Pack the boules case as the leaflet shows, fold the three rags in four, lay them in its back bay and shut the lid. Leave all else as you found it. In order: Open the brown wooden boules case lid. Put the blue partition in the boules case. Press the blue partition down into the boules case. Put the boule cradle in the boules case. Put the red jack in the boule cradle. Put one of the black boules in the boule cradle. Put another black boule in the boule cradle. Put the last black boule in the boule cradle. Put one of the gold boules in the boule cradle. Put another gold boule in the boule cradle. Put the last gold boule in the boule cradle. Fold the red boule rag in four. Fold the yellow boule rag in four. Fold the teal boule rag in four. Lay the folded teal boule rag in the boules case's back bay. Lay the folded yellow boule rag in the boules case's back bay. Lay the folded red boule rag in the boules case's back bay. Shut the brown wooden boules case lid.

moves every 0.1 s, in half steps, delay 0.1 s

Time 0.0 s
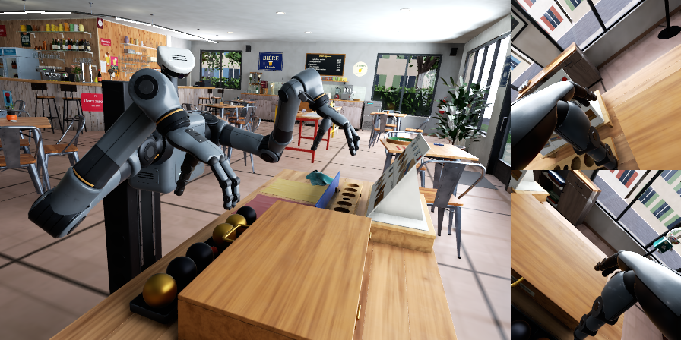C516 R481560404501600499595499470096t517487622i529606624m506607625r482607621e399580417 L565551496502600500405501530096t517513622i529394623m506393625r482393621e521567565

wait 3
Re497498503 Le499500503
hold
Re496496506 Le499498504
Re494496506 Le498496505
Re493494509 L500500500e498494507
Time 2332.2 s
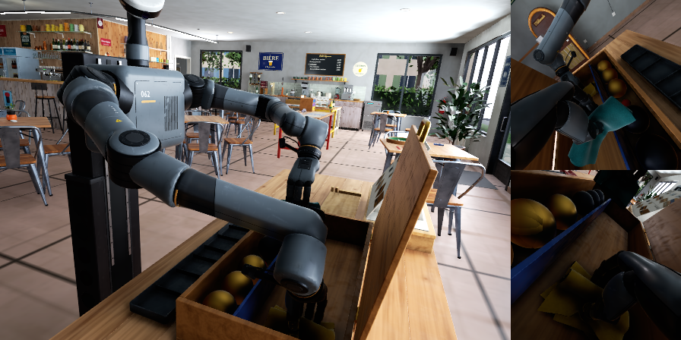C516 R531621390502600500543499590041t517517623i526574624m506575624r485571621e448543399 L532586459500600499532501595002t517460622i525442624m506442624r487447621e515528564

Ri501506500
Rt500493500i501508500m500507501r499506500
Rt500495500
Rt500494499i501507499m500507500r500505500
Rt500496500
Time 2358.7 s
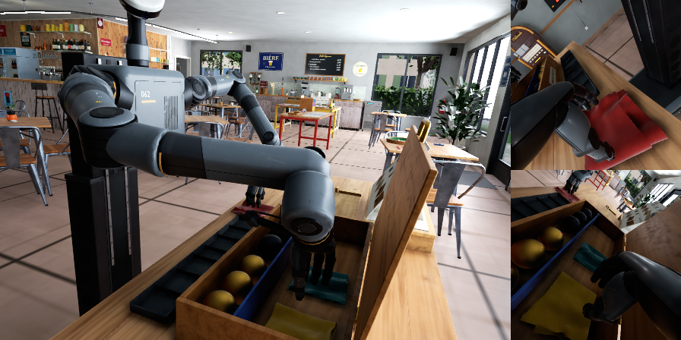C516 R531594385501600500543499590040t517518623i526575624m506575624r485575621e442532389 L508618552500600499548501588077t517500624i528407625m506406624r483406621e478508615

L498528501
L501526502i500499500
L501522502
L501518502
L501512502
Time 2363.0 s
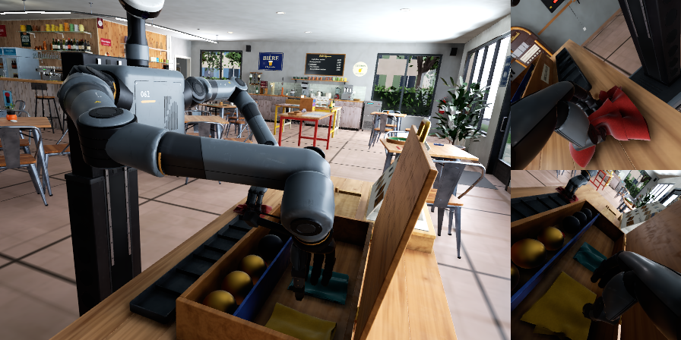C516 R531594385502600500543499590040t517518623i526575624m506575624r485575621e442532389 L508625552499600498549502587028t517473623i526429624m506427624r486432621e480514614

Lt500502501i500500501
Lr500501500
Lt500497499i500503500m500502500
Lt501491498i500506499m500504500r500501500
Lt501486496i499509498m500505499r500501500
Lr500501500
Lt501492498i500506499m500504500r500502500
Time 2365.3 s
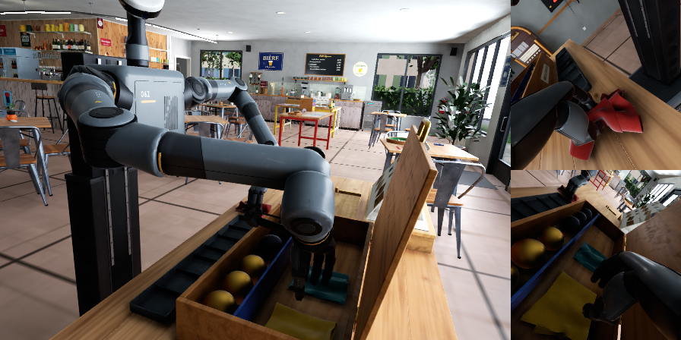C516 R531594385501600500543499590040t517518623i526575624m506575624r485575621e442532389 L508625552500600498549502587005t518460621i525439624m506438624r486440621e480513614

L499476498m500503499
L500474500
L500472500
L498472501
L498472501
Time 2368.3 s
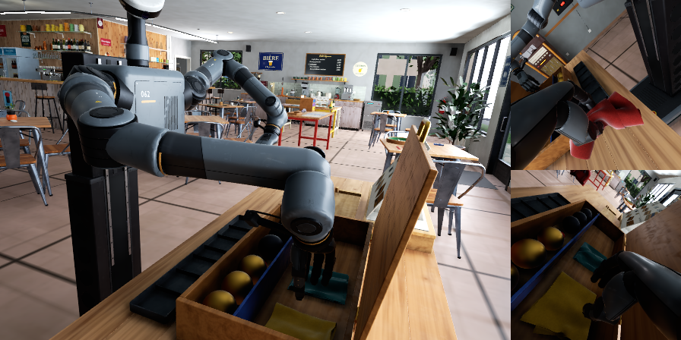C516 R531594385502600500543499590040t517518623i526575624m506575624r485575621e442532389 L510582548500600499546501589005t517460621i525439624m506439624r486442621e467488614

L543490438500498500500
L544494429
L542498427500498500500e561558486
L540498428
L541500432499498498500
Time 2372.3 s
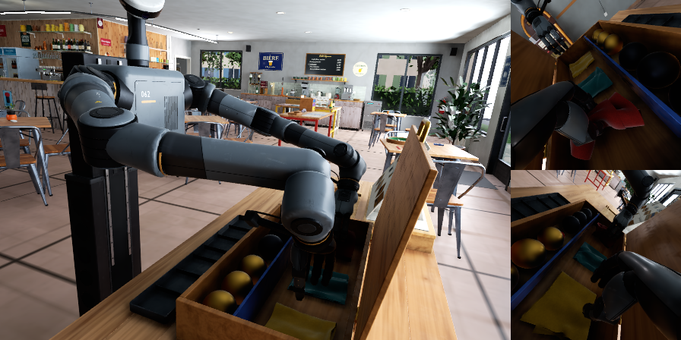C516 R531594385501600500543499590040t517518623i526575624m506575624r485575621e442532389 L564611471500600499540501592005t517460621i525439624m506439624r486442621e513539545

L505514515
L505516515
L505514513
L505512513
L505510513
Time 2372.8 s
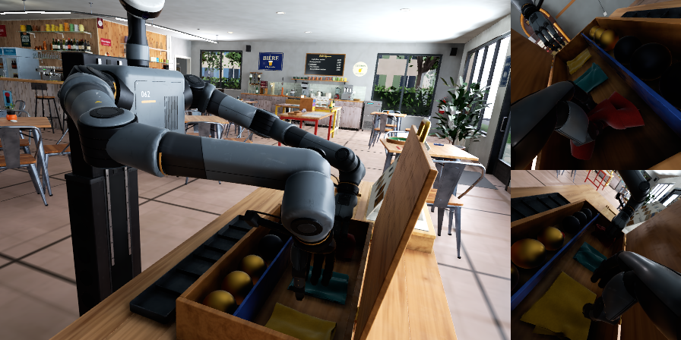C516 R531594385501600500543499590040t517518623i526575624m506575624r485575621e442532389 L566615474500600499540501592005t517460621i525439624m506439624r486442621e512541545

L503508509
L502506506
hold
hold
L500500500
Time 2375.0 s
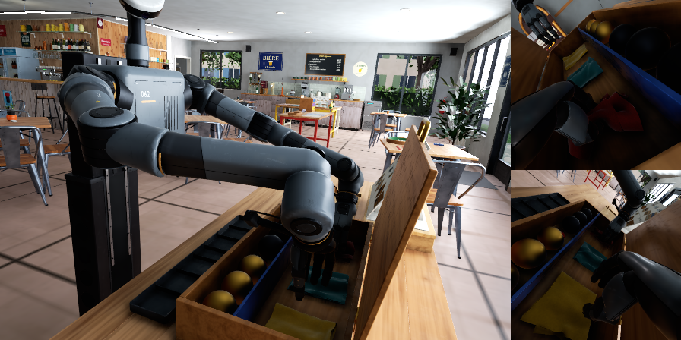C516 R531594385501600500543499590040t517518623i526575624m506575624r485575621e442532389 L566622474500600499540501592005t517460621i525440624m506439624r486442621e510543539

hold
Lt501493498
Lt501500500i500502499m500499500r500497500
Lt500508502i500497501m500497501r499494500
Lt500510502i500496501r499494500
Lt499510502i500495501m500497501
hold
Lt500505500i501492501m500495501r500496500
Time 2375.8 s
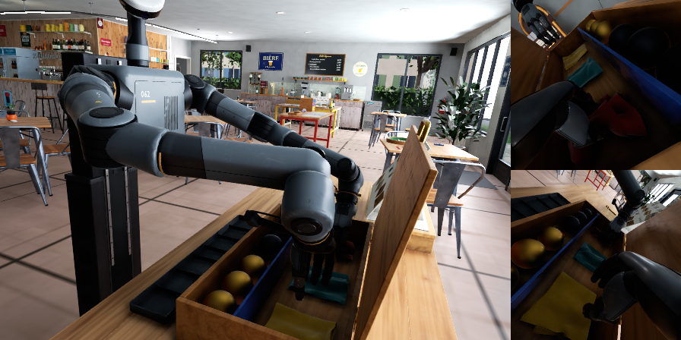C516 R531594385501600500543499590040t517518623i526575624m506575624r485575621e442532389 L566622474500600499540501592018t517471624i525438624m506436624r486436621e510543539

L500504500t500502500i501492501m500494501
Li501492501
hold
Lt500503500i501492501m500494500r500497500
hold
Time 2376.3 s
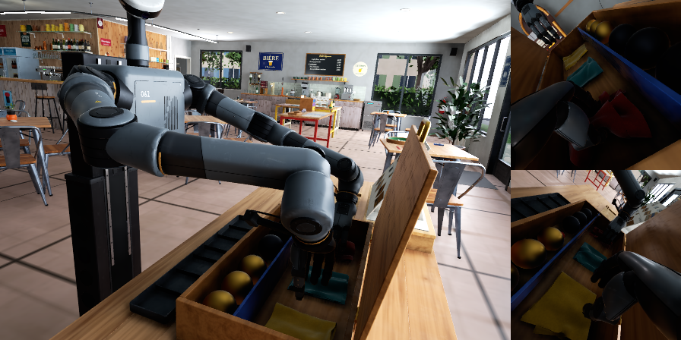C516 R531594385502600500543499590040t517518623i526575624m506575624r485575621e442532389 L566622474500600499540501592027t517474624i526431625m506431625r486432621e510543539

Lm500495500
hold
Lt500504500i501493500m500496500r500497500
Lm500496500
hold
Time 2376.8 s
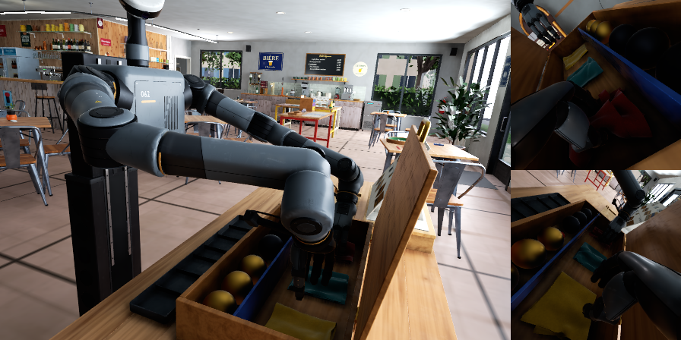C516 R531594385501600500543499590040t517518623i526575624m506575624r485575621e442532389 L566622474500600499540502592039t516479624i526424625m506424624r485427621e510543539

Lm500499500
Lt500503500i501494500m500497500r500497500
hold
Lt500505500i501492500m500494501r499494500
hold
hold
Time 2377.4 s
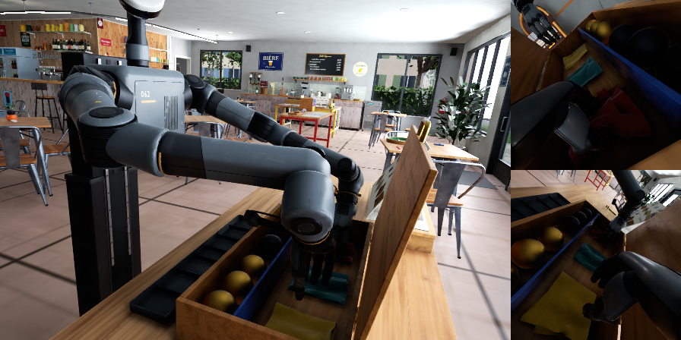C516 R531594385501600500543499590040t517518623i526575624m506575624r485575621e442532389 L566622474500600498540502592049t516484624i527418624m506419624r485422621e510543539

Li500498500m500498500
Lt500504500i500496500m500495500r500497500
hold
hold
Li500498500
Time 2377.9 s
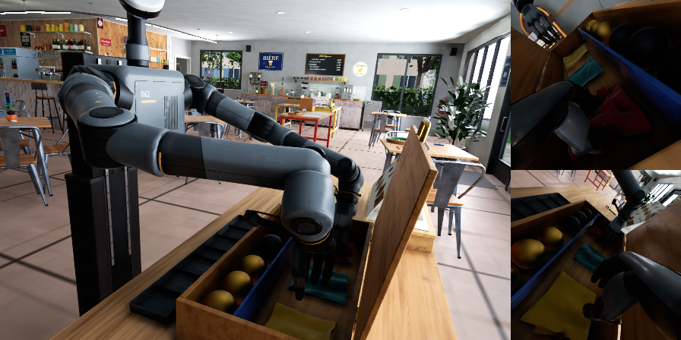C516 R531594385501600500543499590040t517518623i526575624m506575624r485575621e442532389 L566622474500600498540502592057t516489624i527415624m506415625r484418621e510543539

Li500499500m500499500
Li500501500m500500501
hold
Li500501500m500501501
Li500501500
L501502502i500502500m500501500
L499496503
L499488503m500501500
L500478500500500500500
L499474498t501498500i500501500r500504500e507486514
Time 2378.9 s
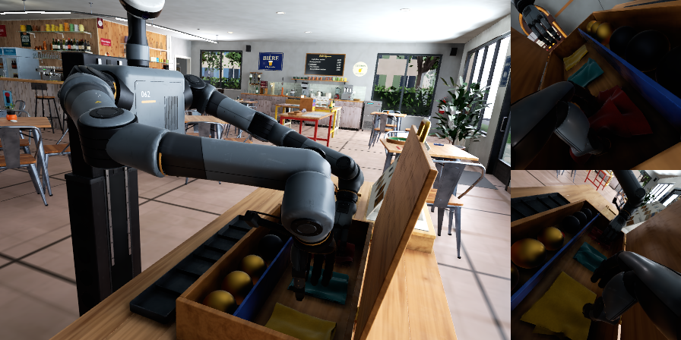C516 R531594385501600500543499590040t517518623i526575624m506575624r485575621e442532389 L566620474500600499540501592056t516489624i527417624m506417625r484418621e511543542

L496476495t501493499i500504500m500502499r500505500e507486514
L496480495t500499500i500501500m500501500r500503500
L496482495t500495500i500504500m500503500r500499500
L499486496t500502500i500501500m500502500
L499490496
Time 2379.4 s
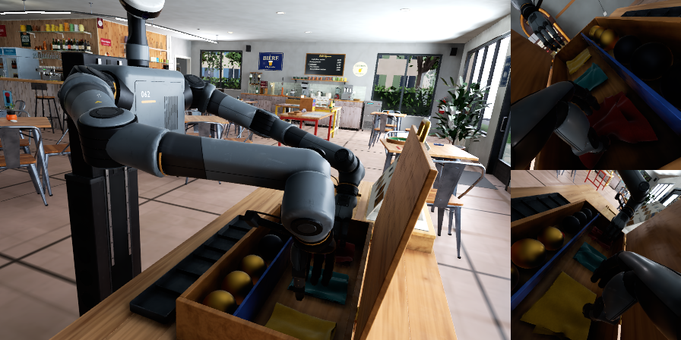C516 R531594385501600500543499590040t517518623i526575624m506575624r485575621e442532389 L565614473500600499540501592048t517484623i526421624m506420625r484420621e512540545

L499494498
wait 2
L500500500
hold
L499502498t500497500i500501500r500501500
L498504494t500492500i500504500m500502500
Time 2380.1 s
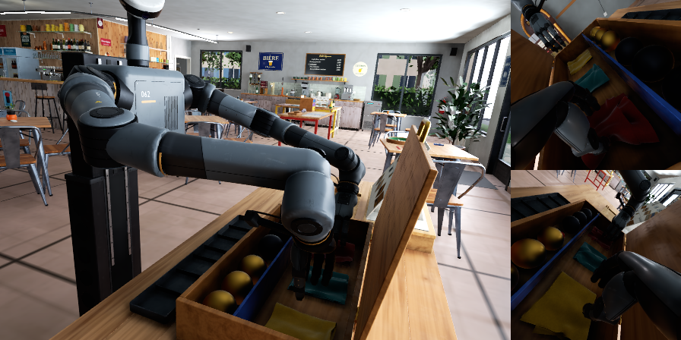C516 R531594385501600500543499590040t517518623i526575624m506575624r485575621e442532389 L565614473500600499540502592050t517487623i527421624m506420624r484420621e512540545

L495508491t500496500i500503500m500504500r500504500
L492514490t500496500i500502500m500502500
L493518492t500500501i500502500m500501500
L495518493t500499500r500505500
L496516495t500493499i500505500m500503500r500505500
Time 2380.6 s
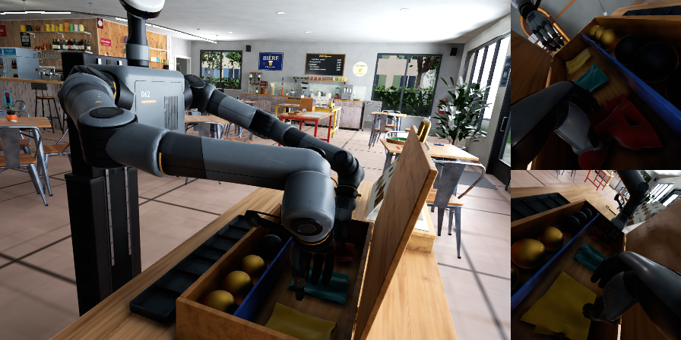C516 R531594385501600500543499590040t517518623i526575624m506575624r485575621e442532389 L563617470500600499540502592041t517481624i526424624m506423624r485424621e511542542

L497518497t500499499i500501500m500501500r500502500
L499518498t500502500i500499500m500501500r500498500
L502518499t500505501
L502516499t500504501
L500512500
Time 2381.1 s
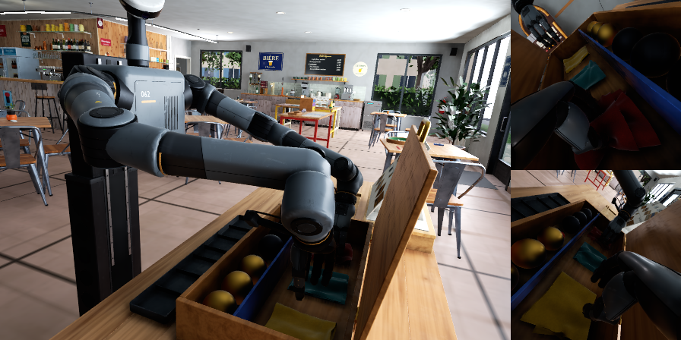C516 R531594385501600500543499590040t517518623i526575624m506575624r485575621e442532389 L563622470499600499540502592040t517481623i526425624m506424624r485425621e510543538

L499510503
hold
hold
R502502499 Lt500505500i500497500m500498500r500497500
L501510504i500496501m500497501
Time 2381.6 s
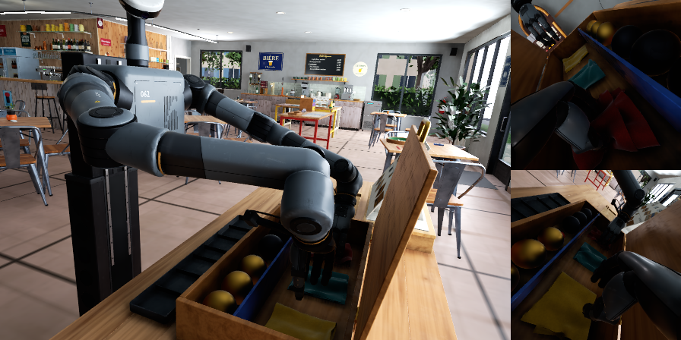C516 R531594385502600500543499590040t517518623i526575624m506575624r485575621e442532389 L563622469500600499540501592041t517482624i526425624m506424624r485424621e510544538

L502508506t499508500i501493501m500495501r500496500
L503508508
L501510508t500509500i501491500m500493500r500496500
Lt500506500i501493500m500495500r500498500
L499508504t500509500i501490500m500492500r500495500
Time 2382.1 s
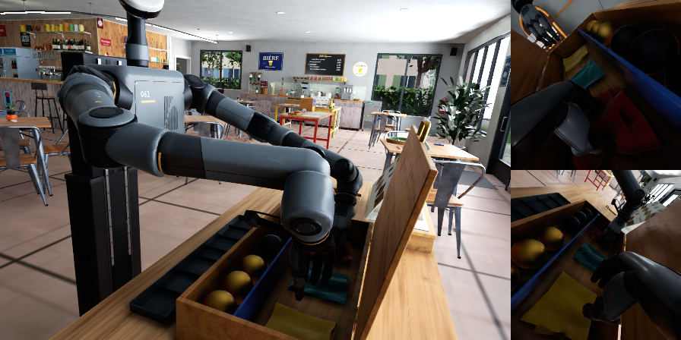C516 R531594385502600500543499590040t517518623i526575624m506575624r485575621e442532389 L564622471500600498540502592054t517489623i527418625m506418625r484419621e510544539

L500508506r500497500
L500508506t500511499i501490499m500491500r500495500
L500508506t500511499m500492500
L500506506t500509499i501491499m500491500r500495500
L500506506t500504500i501491499m500491500r499494500
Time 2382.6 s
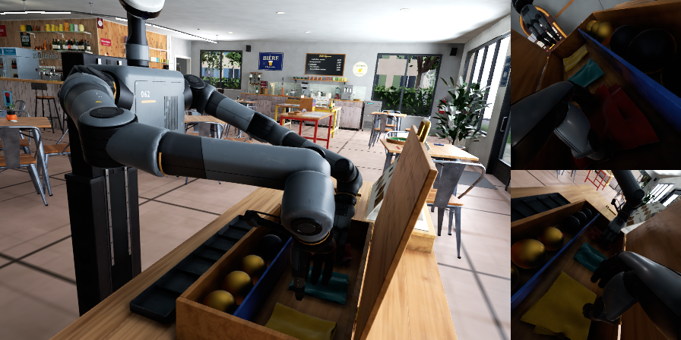C516 R531594385501600500543499590040t517518623i526575624m506575624r485575621e442532389 L564622472500600498540502592077t517501623i528408624m506408624r484413621e510544540

L499506504t500498501
L501504504t500498501i501495499m500493500r500495500
L501504504
Li500499500m500497500
Li500503501m500500501
Li499505502m500501501
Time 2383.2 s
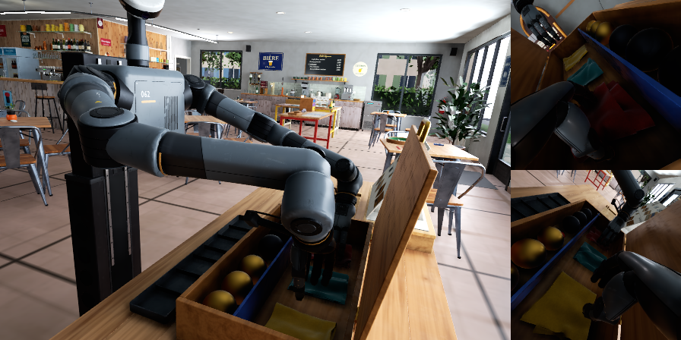C516 R531594385501600500543499590040t517518623i526575624m506575624r485575621e442532389 L565622473500600498540502592084t517501624i528401624m506401624r483406622e510544540

Li499506501m500502501
L499506503i499505501m500503501
Li500504501m500503501
Lm500504501
Li500503500
R501500502 L499504504m500504500
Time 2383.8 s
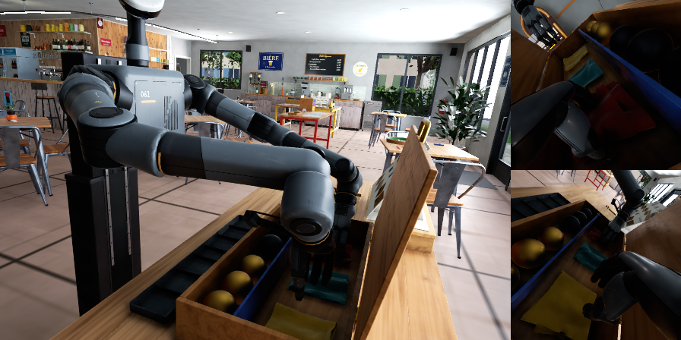C516 R531594385502600500543499590040t517518623i526575624m506575624r485575621e442532389 L564622472500600497540503592080t517501624i528406625m506403625r483406622e510544540

L502498506m500504500
L502490506i500500499m500503500
L501480504i500499500
R500500500 L501472502t500498500i500499500m500501500r500501499
L501468502e509482518
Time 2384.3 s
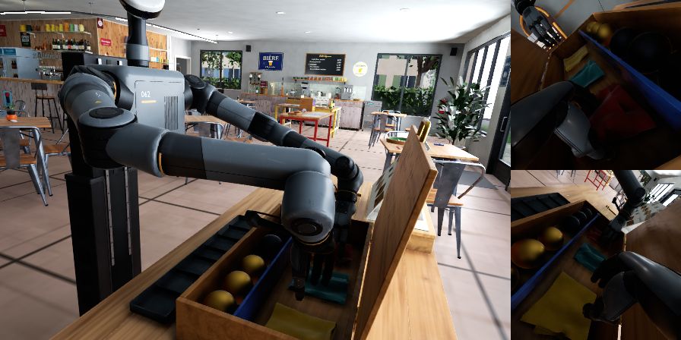C516 R531595385501600500543499590040t517518623i526575624m506575624r485575621e442532389 L565619473500600498540502592077t517501624i528408625m506407625r483406622e511543543

L500468500i500501500m500502500r500501500
L500472500t500498500i500502500m500501500r500501500
L503474501t500493501i500505501m500502500r500502500
L503474501t500499500i500501500m500501500
L503474501t500496500i500503500m500502500r500502500
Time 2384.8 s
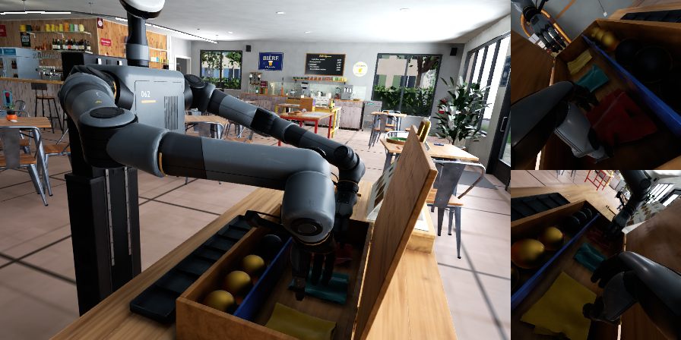C516 R531595385501600500543499590040t517518623i526575624m506575624r485575621e442532389 L565612473500600499540501592069t517495624i527411625m506409625r483408621e513539547

L503478501t500502500i500499500m500501500
L500486500t500497500i500501500m500502500
L500492500t500502500i500499500m500500499
Lm500500499
Lm500499500
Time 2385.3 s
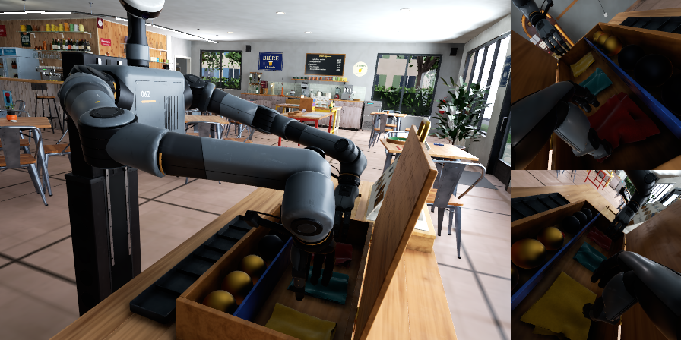C516 R531595385501600500543499590040t517518623i526575624m506575624r485575621e442532389 L566607474500600499540501592068t517495624i527411625m506410624r484410621e513538548

hold
Li500501500m500502501r500502500
L499506496i500500499m500501500
L498512494t500495500i500502500m500502500r500505500
L497518492t500498500i500503500m500504500
L497520491t500496499i499506500m500505500r500505500
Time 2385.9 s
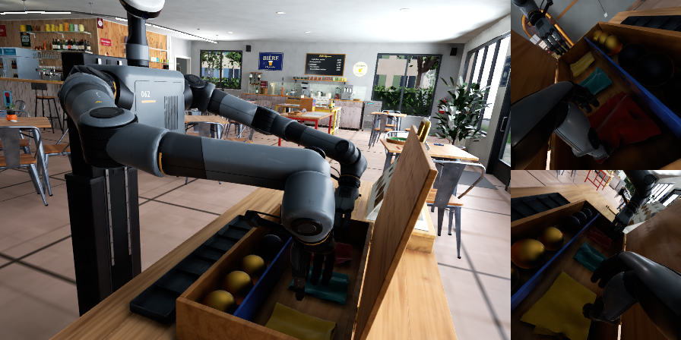C516 R531595385501600500543499590040t517518623i526575624m506575624r485575621e442532389 L565610473499600499540502592065t517494624i527412625m506412625r484414621e513539547

L498522488m500505500r500504500
L498522488t500496500i500505500m500505500r500505500
L497520486t500495500i500505500m500505500r500504500
L498522488t500495500i500505500m500505500r500505500
L497522492t500496500i500504500m500504500
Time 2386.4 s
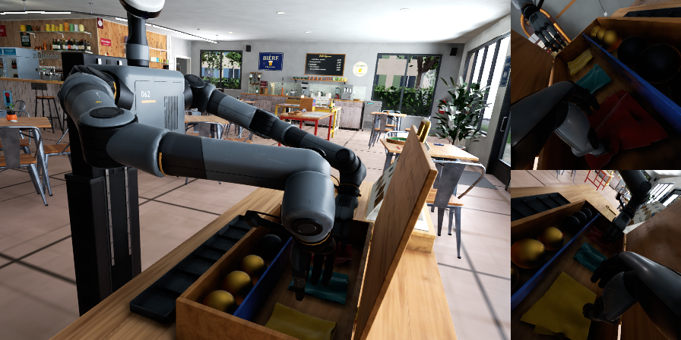C516 R531595385501600500543499590040t517518623i526575624m506575624r485575621e442532389 L565616469499600499540502592051t517488624i526421625m506420625r485421621e512541540

L496522495t500496500r500502500
L499522498i500502500
L500520500t500499500i500501500
L500518500t500497500i500502500m500502500r500504500
L497516499t500499500i500499500m500501500r500500501
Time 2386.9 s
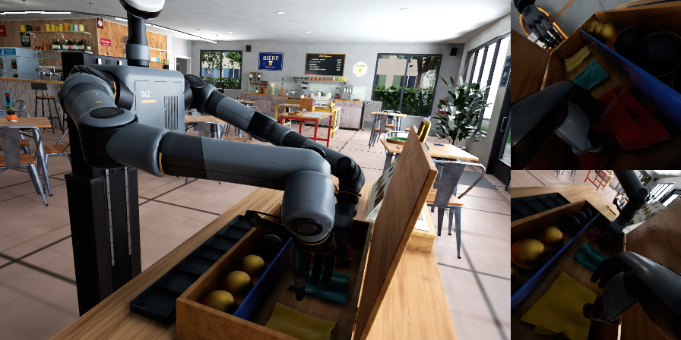C516 R531595385501600500543499590040t517518623i526575624m506575624r485575621e442532389 L564621469499600499540502592044t517484624i526424625m506423625r485424621e510543535

L498510501i500499500m500499500r500499500
L499508503m500499500
R500500500 L501508502t500499500
hold
hold
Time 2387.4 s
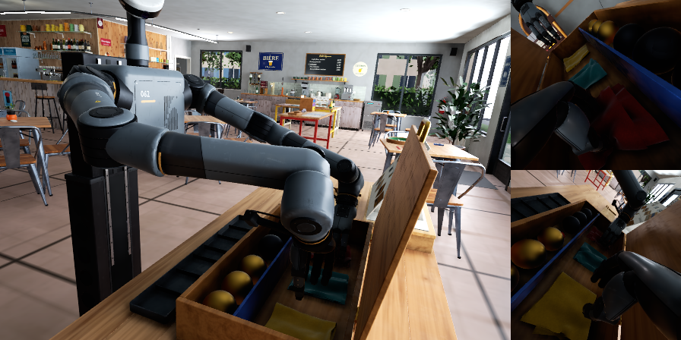C516 R531594385502600500543499590040t517518623i526575624m506575624r485575621e442532389 L564622469500600499540501592044t517484623i526423625m506423625r485423621e509543534

Lm500499500
Lt500502500i500497500m500497500r500498500
Li500496500m500496500
L501508504t500503500i500495500m500496500r500497500
L502508506t499505500i501494500m500494500r500497500
L502508506t499506500
L502508506t499509500i501493500m500493500r500496500
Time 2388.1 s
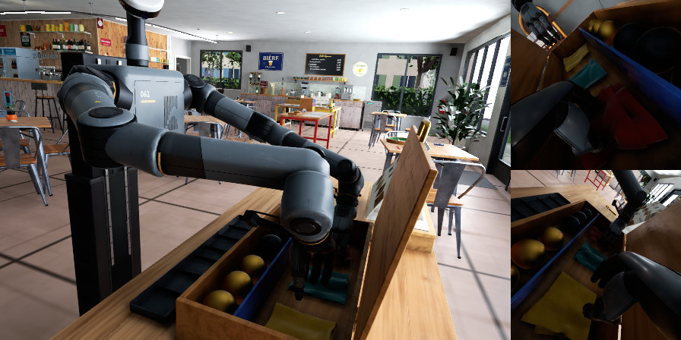C516 R531594385502600500543499590040t517518623i526575624m506575624r485575621e442532389 L565622469500600498540501592051t517485623i527418624m506418624r484419621e509543534

L502508506i500495500m500495500r500498500
Lt500512500i501492500m500492500r500495500
L499506504t500510500i501494500m500495501r500498500
Lt500515500i501491500m500492501r500495500
L499506504t501509500m500495501r500498500
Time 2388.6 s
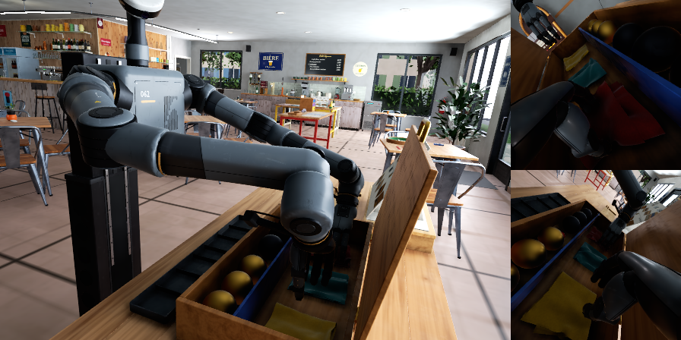C516 R531594385501600500543499590040t517518623i526575624m506575624r485575621e442532389 L565622470500600498540502592070t516497623i527411625m506411624r484414621e510543535

Lt501507500i501492500m500492501r500495500
L499506503t500498500
Lt500494500i500502500m500501500r500502500
Lt500487501i499510501m500506500r500505500
Lt500498500i500504500m500503500r500499500
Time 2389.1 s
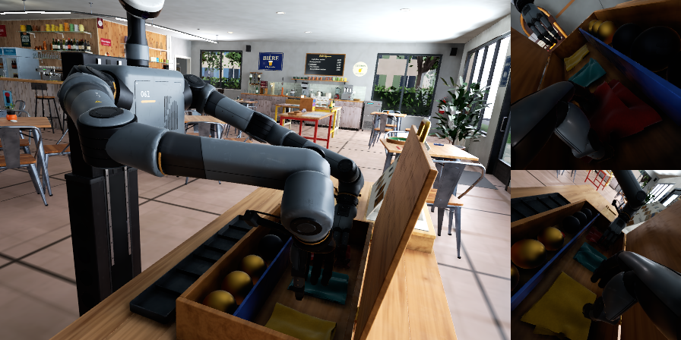C516 R531594385502600500543499590040t517518623i526575624m506575624r485575621e442532389 L565622470500600498540502592072t517496624i528408625m506408624r484413621e510543535

Lt500495500i500503500m500502500r500501500
Lt500492500i500504500m500503500
Lt500492500r500503500
L501506504t500496500m500504500r500503500
Li500504500m500504501r500504500
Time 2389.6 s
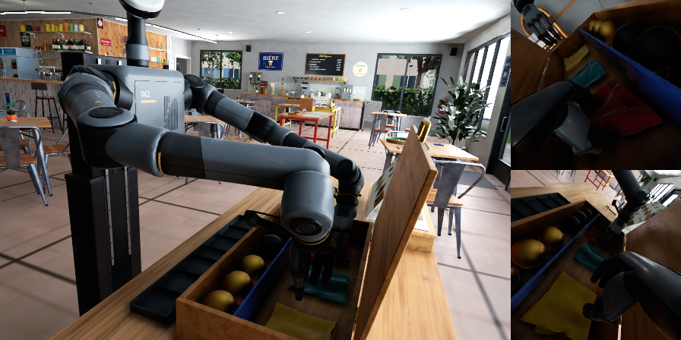C516 R531594385502600500543499590040t517518623i526575624m506575624r485575621e442532389 L565622470499600498540502592060t517487624i527411625m506410624r484415621e510543535

Lt500501500i500503500r500504500
L502504506
R503500501 L502496506t500503500i500501500m500501500r500499500
L502486506t500505500i500499500m500499500r500495500
L501470504t500506500i500498500r499493500e511486530
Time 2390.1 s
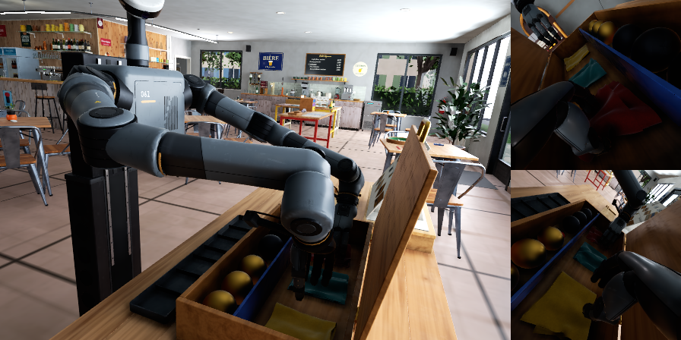C516 R531595385501600500543499590040t517518623i526575624m506575624r485575621e442532389 L565621471500600498540502592061t517490624i527413625m506412625r484416621e510543537

R497500499 L501456504t500503500i500501500m500501500r500497500e514478538
L499448509i500501500
L498448513t500498500i500503500m500503500r500503500
L502448516i500501500m500501500
L502450518t500493500i500504500m500502500r500503500
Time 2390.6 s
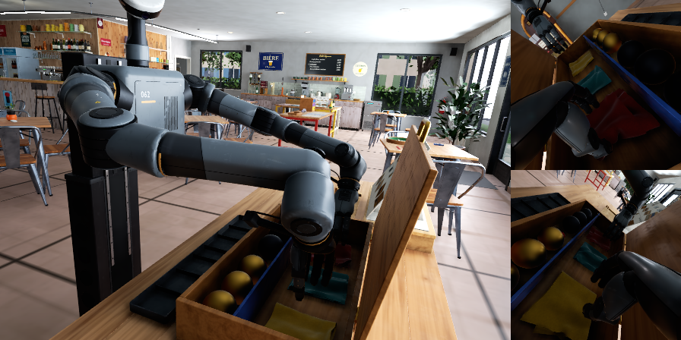C516 R531595385501600500543499590040t517518623i526575624m506575624r485575621e442532389 L565608473500600499540501592062t517492624i527414625m506414625r484415621e513538548

L502450518t500497500i500503500m500503500r500502500
L503452520t500497500m500502500r500503500
L504458528i500502500m500502500
L505468538r500504500
L508478546t500493499i500504499m500503499e500484534
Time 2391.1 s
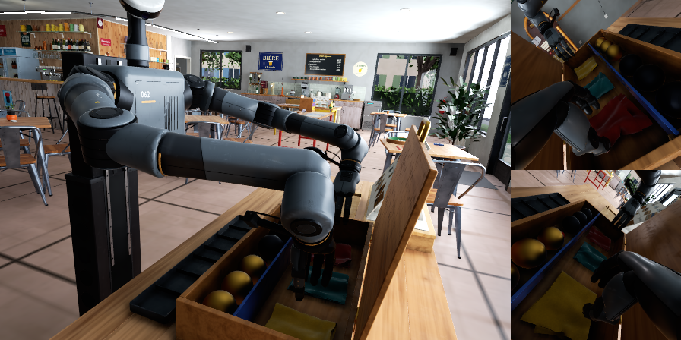C516 R531595385501600500543499590040t517518623i526575624m506575624r485575621e442532389 L566597480500600499540501592054t517488624i527418625m506417625r484418621e514533557

L509482548t500497500i500504500m500505500r500503500e501484532
L507484544t500497500m500502500
L505486538t500493499i500505500m500503500r500502500
L504488528t500499500i500501500m500501500
L502490518t500495500i500503500m500503500
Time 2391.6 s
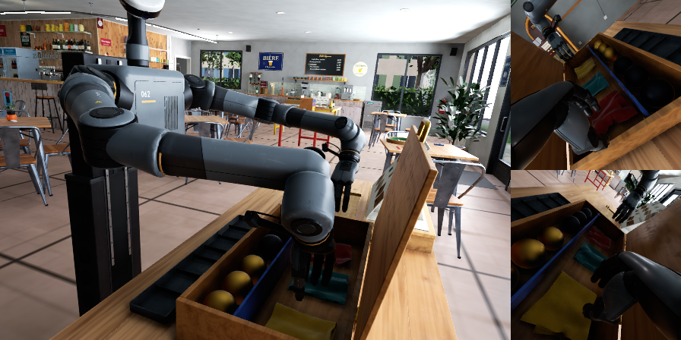C516 R531595385501600500543499590040t517518623i526575624m506575624r485575621e442532389 L568592491500600498540502592041t517481623i526424625m506421624r485422621e514530565

Lt500504500i500499500m500501500
Lt500503500i500499500
L500500500
Li500499500
Lt500501500
L497504492
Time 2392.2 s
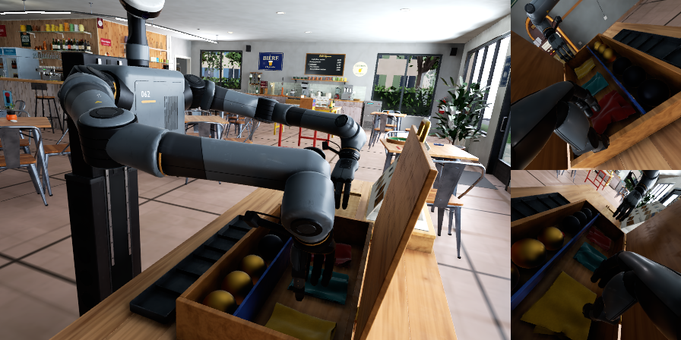C516 R531595385501600500543499590040t517518623i526575624m506575624r485575621e442532389 L569592492500600499540502592045t517484623i526423625m506422624r485422621e514530566

L496508484t500502500i500499500m500499500r500499500
L496512472498500501500t500501500
L497514463t500502500i500498500m500498500r500498500
L494516455498500501500
L491516452498500501500t500502500i500498500m500498500r500498500
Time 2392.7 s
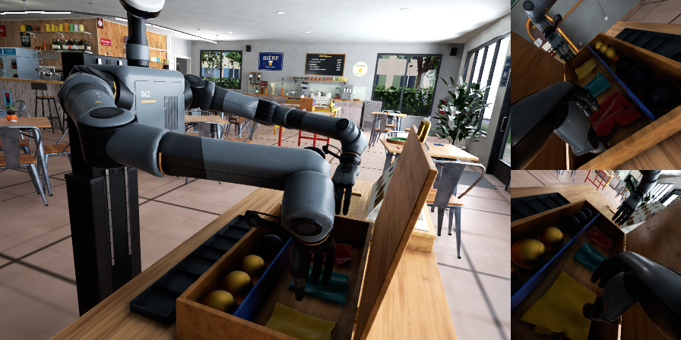C516 R531595385501600500543499590040t517518623i526575624m506575624r485575621e442532389 L568595484499600497540503592048t517486623i526421625m506421624r485421621e514532560

L489516453496500501500
L491516457i500498500
L492520460t500501500i500499500m500499500r500499500
L495526468497500499500
L496534476e499508473
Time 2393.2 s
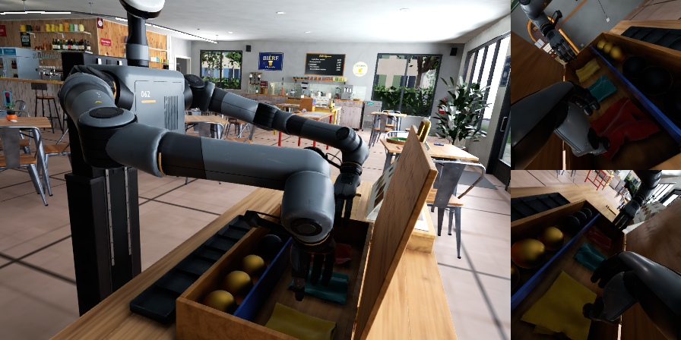C516 R531595385501600500543499590040t517518623i526575624m506575624r485575621e442532389 L565600473498600495540505592052t517487623i527419625m506419624r484419621e514536551

L496542484
L500544487
L498548490
L498546490
L500544494
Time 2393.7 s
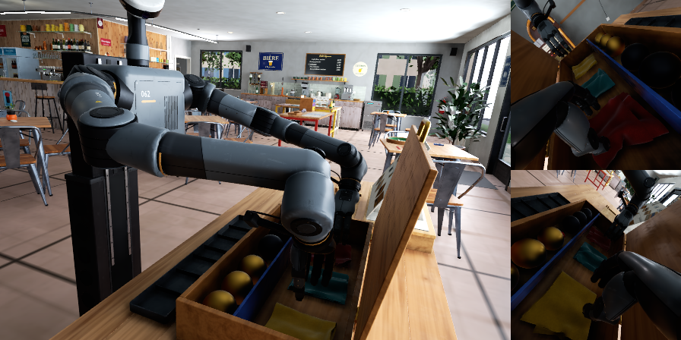C516 R531595385501600500543499590040t517518623i526575624m506575624r485575621e442532389 L565613469498600495540506591052t517487623i527419625m506419624r484419621e512540542

L499540496
L499536498
L500530500
L500524500
L500518500
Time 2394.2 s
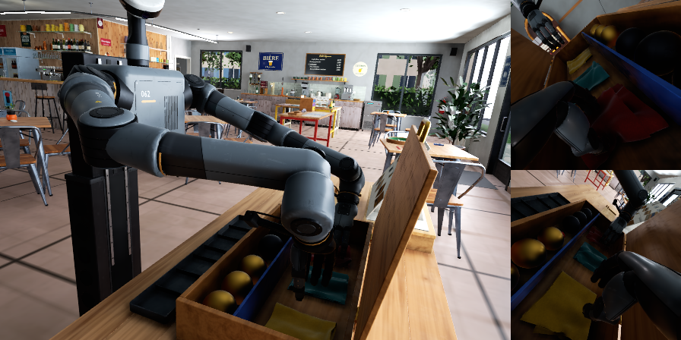C516 R531595385501600500543499590040t517518623i526575624m506575624r485575621e442532389 L565622469498600495540506591052t517487623i527419625m506419624r484419621e509543534

L498510501
L498510501
hold
hold
hold
